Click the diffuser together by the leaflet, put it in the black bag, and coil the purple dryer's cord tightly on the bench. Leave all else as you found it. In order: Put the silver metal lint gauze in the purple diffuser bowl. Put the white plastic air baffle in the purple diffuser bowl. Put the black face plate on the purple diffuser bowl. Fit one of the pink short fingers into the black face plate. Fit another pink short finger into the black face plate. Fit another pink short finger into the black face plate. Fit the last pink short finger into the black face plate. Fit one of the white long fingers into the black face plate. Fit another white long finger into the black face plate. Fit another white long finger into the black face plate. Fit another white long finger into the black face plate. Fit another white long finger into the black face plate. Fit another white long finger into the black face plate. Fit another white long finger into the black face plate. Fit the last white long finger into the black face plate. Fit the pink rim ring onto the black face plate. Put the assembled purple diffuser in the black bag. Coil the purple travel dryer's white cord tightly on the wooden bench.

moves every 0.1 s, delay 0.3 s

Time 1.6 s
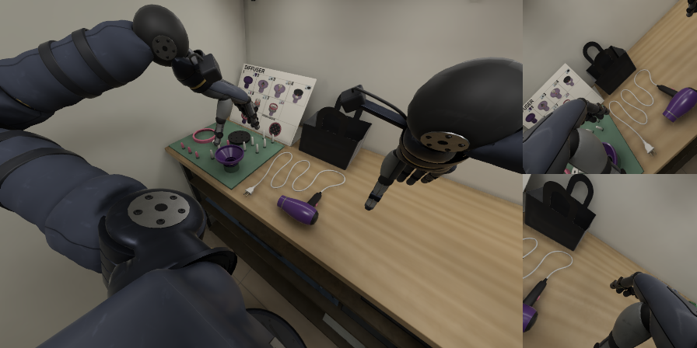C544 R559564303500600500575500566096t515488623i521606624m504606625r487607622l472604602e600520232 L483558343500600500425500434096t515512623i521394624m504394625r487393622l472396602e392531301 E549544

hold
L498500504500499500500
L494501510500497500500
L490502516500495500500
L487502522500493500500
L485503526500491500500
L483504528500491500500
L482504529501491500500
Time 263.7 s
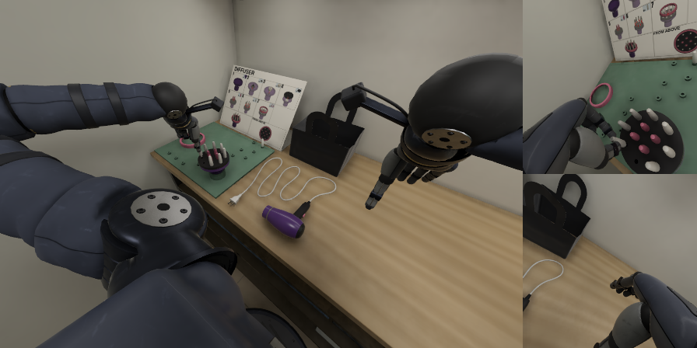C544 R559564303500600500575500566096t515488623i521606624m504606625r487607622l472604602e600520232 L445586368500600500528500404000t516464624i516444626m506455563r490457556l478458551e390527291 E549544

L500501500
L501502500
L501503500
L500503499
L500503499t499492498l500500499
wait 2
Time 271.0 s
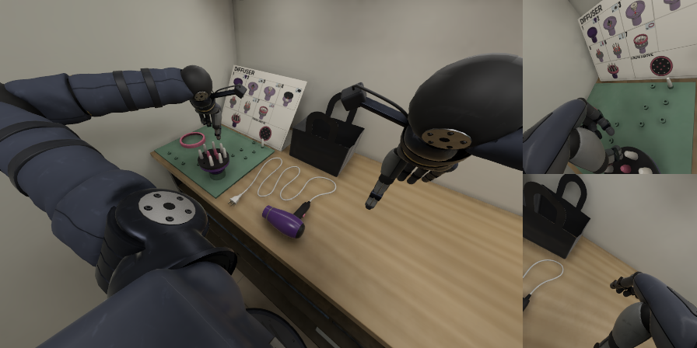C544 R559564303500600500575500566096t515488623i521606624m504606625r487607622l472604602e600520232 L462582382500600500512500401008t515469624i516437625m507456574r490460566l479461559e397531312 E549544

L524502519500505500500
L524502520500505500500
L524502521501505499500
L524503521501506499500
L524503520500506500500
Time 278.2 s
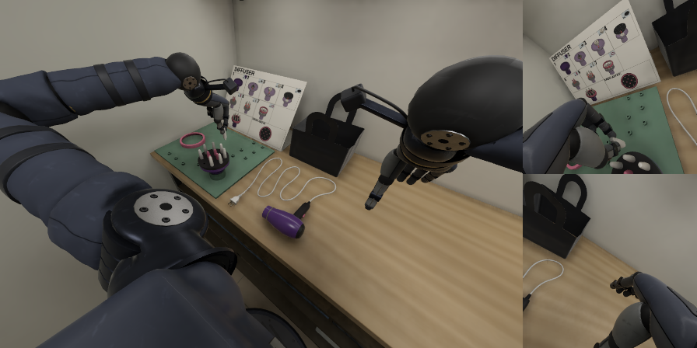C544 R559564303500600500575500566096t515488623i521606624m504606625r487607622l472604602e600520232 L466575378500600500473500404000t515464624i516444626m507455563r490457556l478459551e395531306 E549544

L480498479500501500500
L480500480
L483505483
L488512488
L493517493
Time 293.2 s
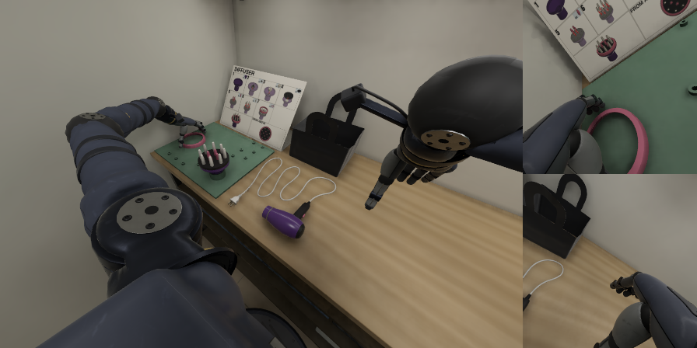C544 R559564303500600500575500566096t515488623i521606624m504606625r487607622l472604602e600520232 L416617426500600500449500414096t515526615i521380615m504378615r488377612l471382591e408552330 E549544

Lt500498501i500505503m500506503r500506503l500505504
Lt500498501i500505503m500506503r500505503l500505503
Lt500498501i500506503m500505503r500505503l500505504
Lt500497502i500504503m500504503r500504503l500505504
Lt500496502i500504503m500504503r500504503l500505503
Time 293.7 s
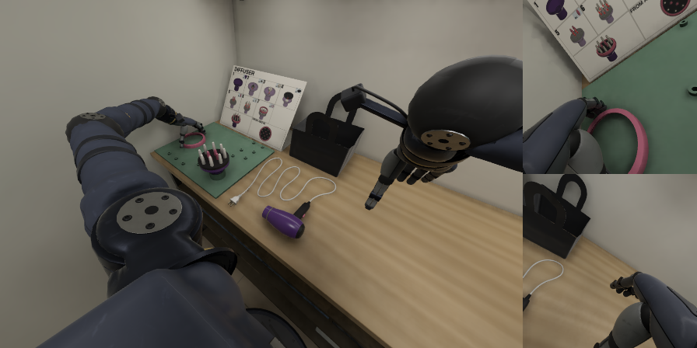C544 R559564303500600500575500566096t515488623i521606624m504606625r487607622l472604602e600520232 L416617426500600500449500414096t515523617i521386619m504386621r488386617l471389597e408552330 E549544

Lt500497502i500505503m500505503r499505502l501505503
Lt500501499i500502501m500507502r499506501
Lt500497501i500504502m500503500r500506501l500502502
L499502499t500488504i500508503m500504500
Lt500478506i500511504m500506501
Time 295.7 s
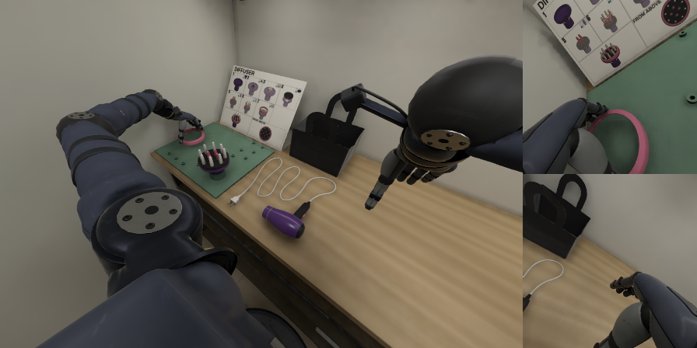C544 R559564303500600500575500566096t515488623i521606624m504606625r487607622l472604602e600520232 L417611425500600500449500414096t514511623i521396625m504394625r487396622l472400605e406551328 E549544

L498500502500501500500t502503499i501494498m500503500r500501499l500504502
Lt501512497i501494498m500505500r500503499l500503501
Lt500512498i500497499m500505500r500504500l500506502
L500501500t500501499i500501499m500505500r500504500l500502501
Lt500496500i500504500m500505500r500505500l500508501
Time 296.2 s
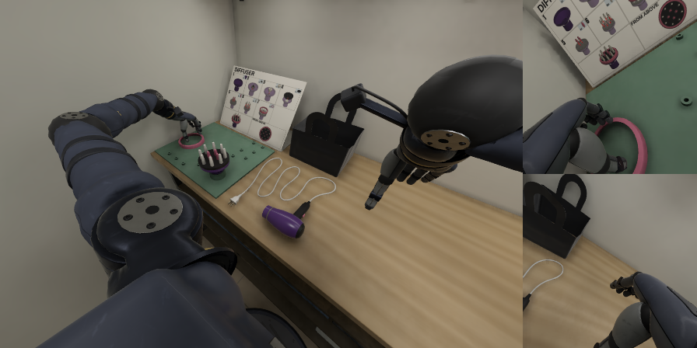C544 R559564303500600500575500566096t515488623i521606624m504606625r487607622l472604602e600520232 L417610424500600500449500414066t515490626i521410627m504407626r488400622l472406607e404550326 E549544

Li500504500m500505500
Lt500496500i500504500m500505500r500505500
Lt500496500i500504500m500505500r500505500l500505500
Lt500496500i500504500m500505500r500505500l500505500
Lt500496500i500505500m500505500r500505500l500505500
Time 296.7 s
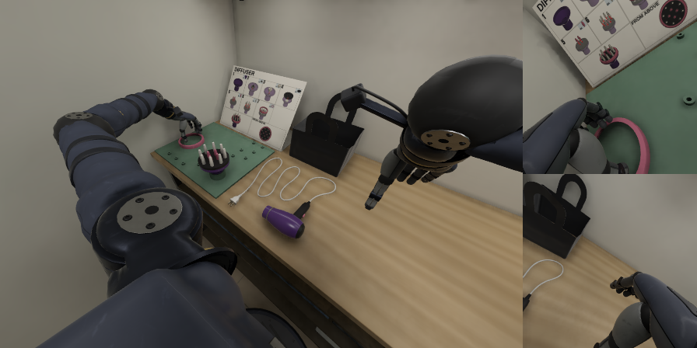C544 R559564303500600500575500566096t515488623i521606624m504606625r487607622l472604602e600520232 L418610424500600500448500414064t515494625i521413626m504416625r488407622l472416609e405550327 E549544

Lt500496500i500504500m500505500r500505500l500505500
Lt500496500i500505500m500505500r500505500l500505500
Lt500496500i500505500m500505500r500505500l500505500
Lt500496500i500505500m500505500r500505500l500505500
Lt500496500i500505500m500505500r500505500l501505500
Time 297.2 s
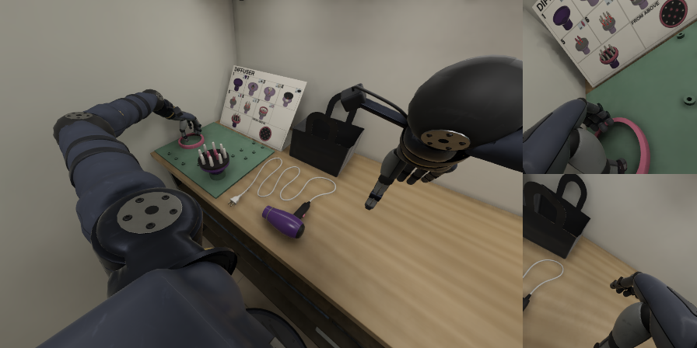C544 R559564303500600500575500566096t515488623i521606624m504606625r487607622l472604602e600520232 L418611424500600500448500414051t515488624i521419626m504424625r488415622l472423609e405550327 E549544

Lt500499500i500502500m500502500l500501500
Lt500509500i500490500m500485500r500494500l500483500
Lt500518500i500480500m500480500r500484500l499478499
Lt500524499i500474499m500474500r500482500l499477496
Lt500524497i500476496m500476499r500479498l501479490
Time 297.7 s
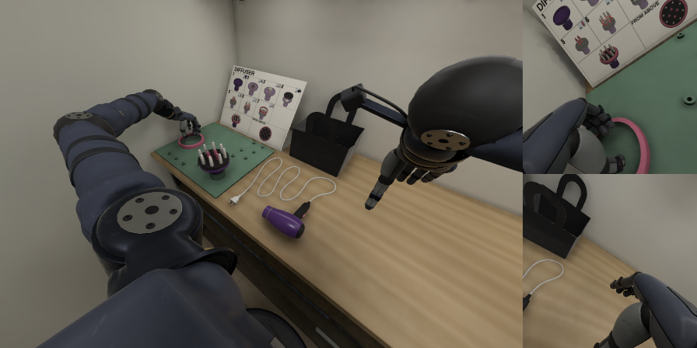C544 R559564303500600500575500566096t515488623i521606624m504606625r487607622l472604602e600520232 L418611424500600500448500414041t515483625i521425626m504430626r488421622l472428609e405550327 E549544

Lt500522493i500479492m500473493r500478494l501480488
Lt500520491i500483491m500477490r500478491l500480486
Lt503516491i500485491m500485491
Lt499509494m500491494r500490494
Ll499496496
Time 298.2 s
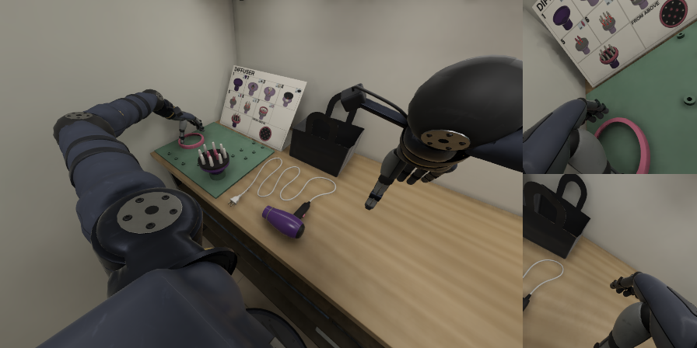C544 R559564303500600500575500566096t515488623i521606624m504606625r487607622l472604602e600520232 L418611424500600500448500414096t515517621i521389620m504389622r488390618l473393600e405550327 E549544

Lt498501499m500498499
hold
hold
L499501499
L497503500501499500500
L495505500
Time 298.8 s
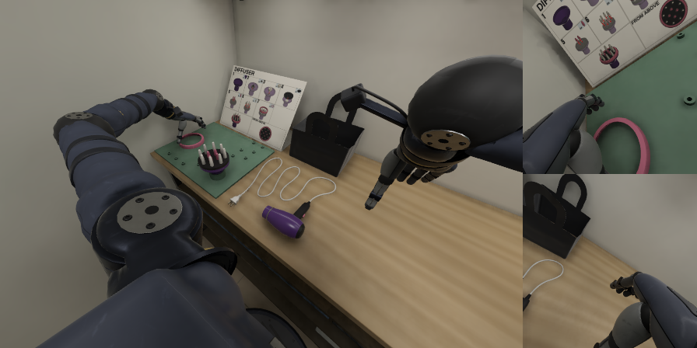C544 R559564303500600500575500566096t515488623i521606624m504606625r487607622l472604602e600520232 L418611424500600500448500414096t515529613i521377613m504376614r488377611l471382591e405550327 E549544

L494506500501500499500
L495508500
L497509500501500500500
L499509500
L499508500
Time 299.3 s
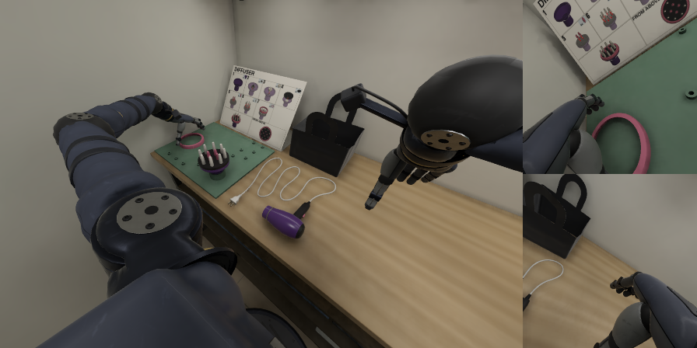C544 R559564303500600500575500566096t515488623i521606624m504606625r487607622l472604602e600520232 L415613424501600501449502414096t515530613i521377613m504376614r488377611l471382591e405551327 E549544

L500506500
L501504500
hold
hold
hold
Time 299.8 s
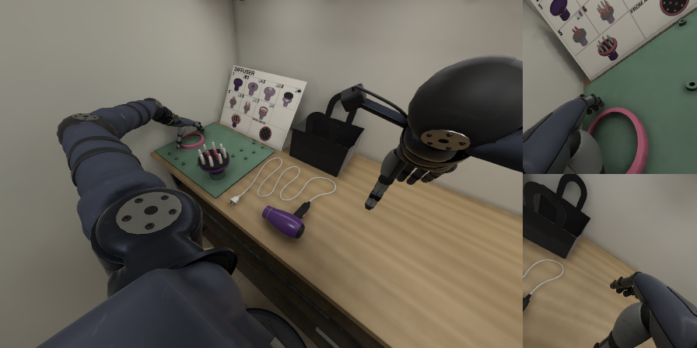C544 R559564303500600500575500566096t515488623i521606624m504606625r487607622l472604602e600520232 L415617424501600502449502414096t515530613i521377613m504376614r488377611l471382591e406551328 E549544

Lt500495503i500505504m500505504r500505504l501505505
hold
Li500506504m500506504r500505504l500505505
Lt500498501i500507504m500506504r500505504l500505504
L500500499i500506504m500506504r500506503l500505503
Lt500498501i500505503m500505503r500506504l500504503
Lt500496502i500505503m500506503r500506503l500507504
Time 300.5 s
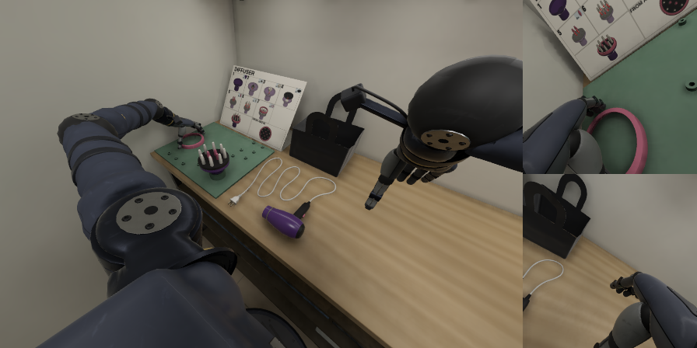C544 R559564303500600500575500566096t515488623i521606624m504606625r487607622l472604602e600520232 L415618424501600502449502414096t515525616i521382617m504382618r488381615l472387596e406551328 E549544

Lt500495503i500506504m500506503r500505503l500504503
Lt500496503r500506502l500504503
Lt500501499i500501500m500506502r500505502
Lt501499500i500501500m500501500r500505501l500503502
Lt501491503i500505502m500501500r500504500
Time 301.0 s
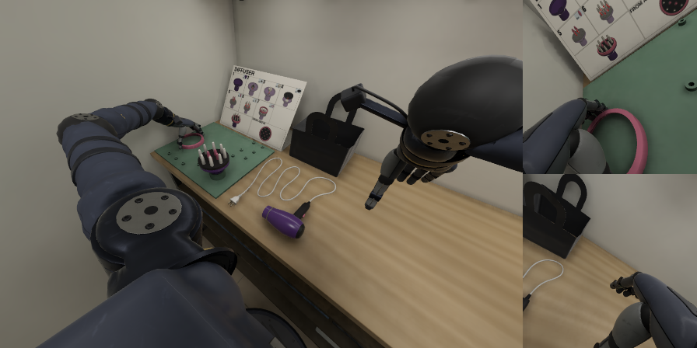C544 R559564303500600500575500566096t515488623i521606624m504606625r487607622l472604602e600520232 L415618424501600502449502414096t515521618i521390622m504389623r488390620l472396602e406551328 E549544

Lt500486505i500507503m500502500
Lt499486505i500508503m500503501r500502501
Lt498489503i500509503m500504501r500504501
Lm500505501
Lr500504501
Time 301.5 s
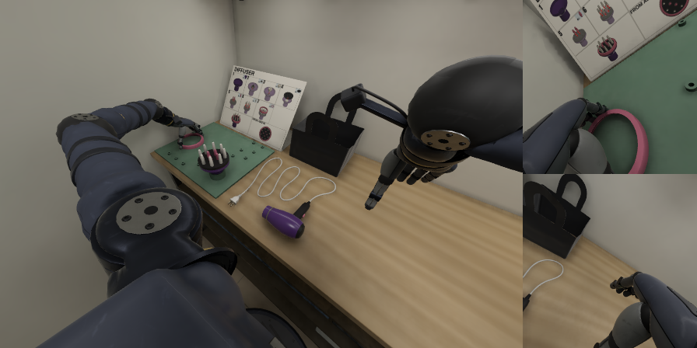C544 R559564303500600500575500566096t515488623i521606624m504606625r487607622l472604602e600520232 L415617424501600502449503414096t516520619i521391623m504391624r488395621l472399604e405551328 E549544

hold
Lt497491502r500505501
L500501501
L500499501
L501497501
L501495499t496492502i499510504r501505501
L501494498
L502493497
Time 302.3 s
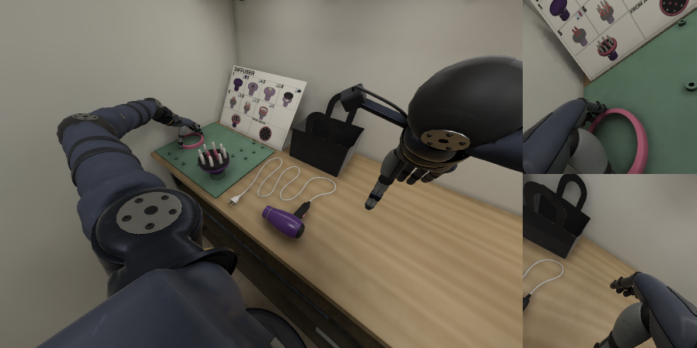C544 R559564303500600500575500566096t515488623i521606624m504606625r487607622l472604602e600520232 L415617424501600502449502414096t516518620i521390623m504390624r487394621l472399604e406551328 E549544

L502495498
L501498499
hold
hold
hold
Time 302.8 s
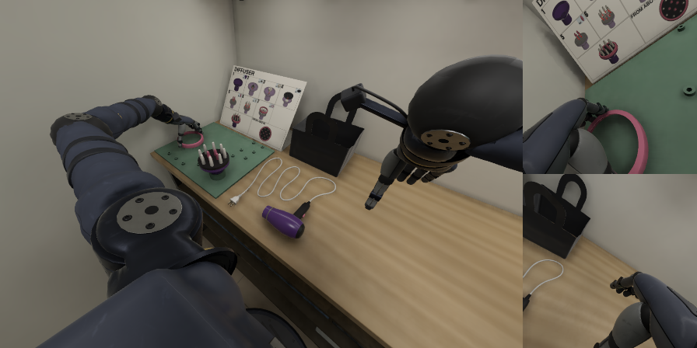C544 R559564303500600500575500566096t515488623i521606624m504606625r487607622l472604602e600520232 L415614423501600502449502414096t514519620i521391623m504391624r488394621l472399604e404551326 E549544

L501499498i499508503m501504501r501506502
L502499497
L503499496
L504499495
L505499494t499491502r501504501
L505499494
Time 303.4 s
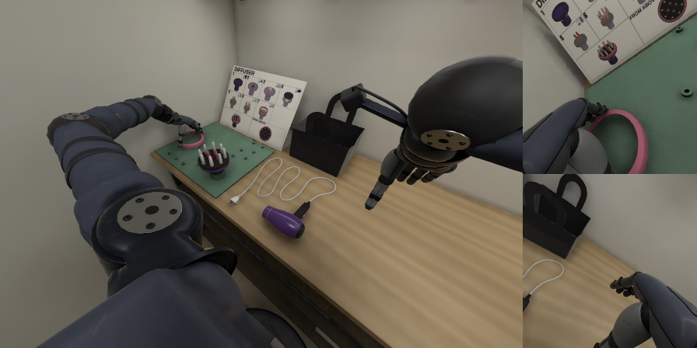C544 R559564303500600500575500566096t515488623i521606624m504606625r487607622l472604602e600520232 L416614423501600502449502414096t514519620i521391623m504391625r488395621l472399604e404550325 E549544

L505499494
L504499494
L503499495
L503499497
L502499498
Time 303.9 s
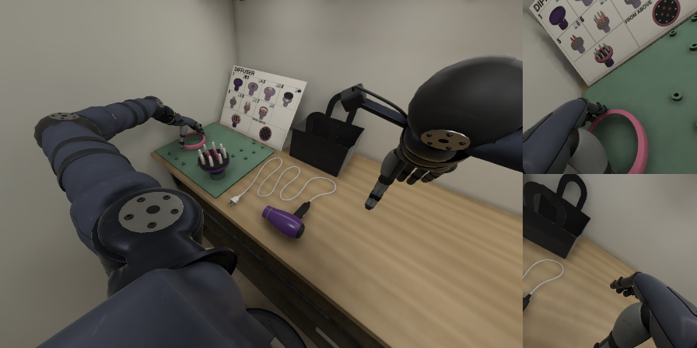C544 R559564303500600500575500566096t515488623i521606624m504606625r487607622l472604602e600520232 L419614420501600502449502414096t515519620i521391623m504390625r488394621l472399604e401549323 E549544

hold
hold
L502496498
L503491496500499500500
L504486494
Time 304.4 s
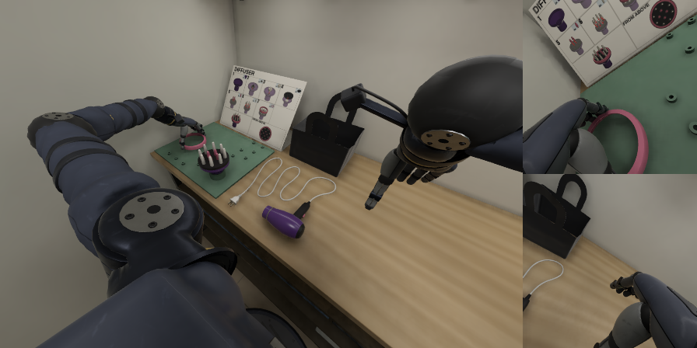C544 R559564303500600500575500566096t515488623i521606624m504606625r487607622l472604602e600520232 L420614418501600502449502414096t515519620i521391623m504390625r488394621l472399604e400548321 E549544

L506483492500499499500
L506481492500498499500
L506480492
L506479492499498500500
L506479491499498500500
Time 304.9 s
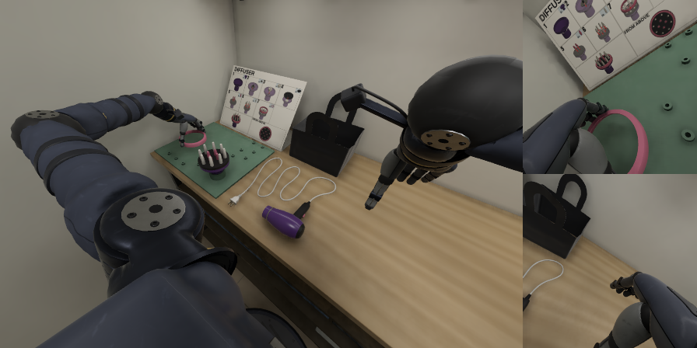C544 R559564303500600500575500566096t515488623i521606624m504606625r487607622l472604602e600520232 L422608416501600502450503413096t515519620i521391623m504390625r488394621l472399604e398546318 E549544

L506479490500498500500
L507481490500498499500t497492502r501505501
L508483489
L509484487499498500500
L510485486499498500500
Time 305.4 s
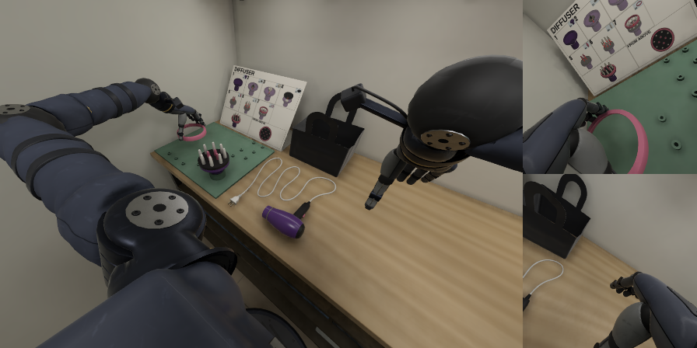C544 R559564303500600500575500566096t515488623i521606624m504606625r487607622l472604602e600520232 L425596411501600502454502411096t515519620i521391623m504390625r488394621l472399604e396541313 E549544

L511486485500498499500
L512486484
L511486484500498500500
L512487484499498500500
L513488484499498499500
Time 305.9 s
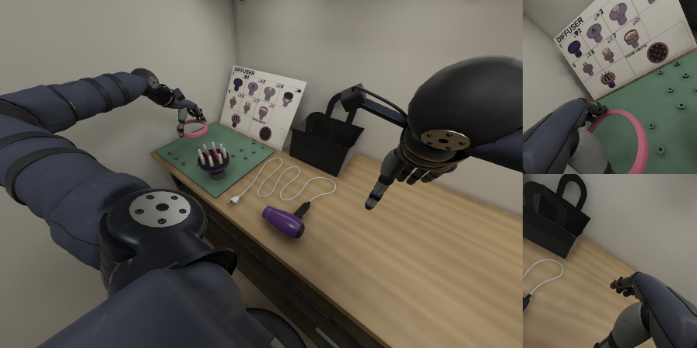C544 R559564303500600500575500566096t515488623i521606624m504606625r487607622l472604602e600520232 L431588404503600502457503410096t514519620i521391623m504390625r488394621l472399604e394535307 E549544

L512490484
L512493483500499500500
L513495482500498500500
L514496482500498499500
L514498481499498499500
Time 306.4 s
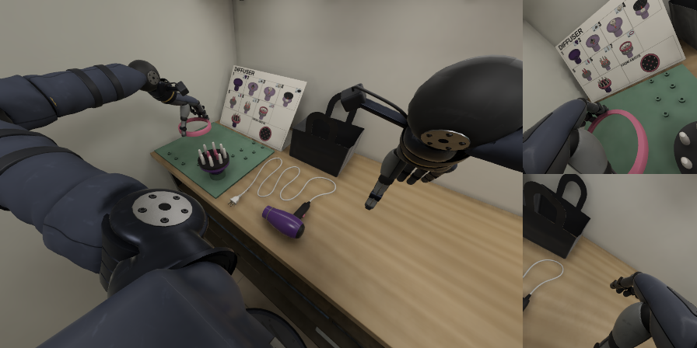C544 R559564303500600500575500566096t515488623i521606624m504606625r487607622l472604602e600520232 L437582395503600501460502408096t514519620i521391623m504390625r488394621l472399604e392530301 E549544

L513500480
L513500480500498500500
L514500480500498500500
L514500480500498499500
L513500481
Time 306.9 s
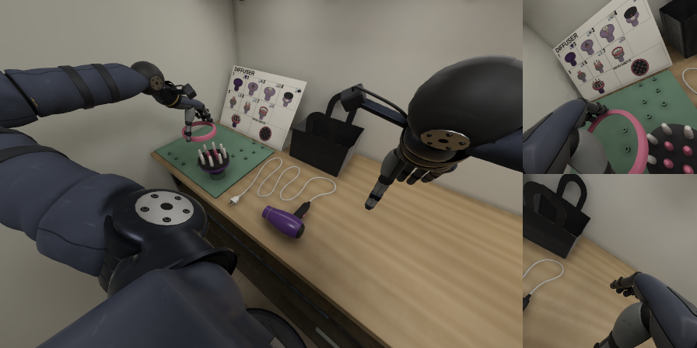C544 R559564303500600500575500566096t515488623i521606624m504606625r487607622l472604602e600520232 L445581385503600501463502407096t514519620i521391623m504390625r488394621l472399604e392525295 E549544

L513499481499498500500
L513500481499498500500
L512501483t499492502i498509503
L511502486500499499500
L509505488
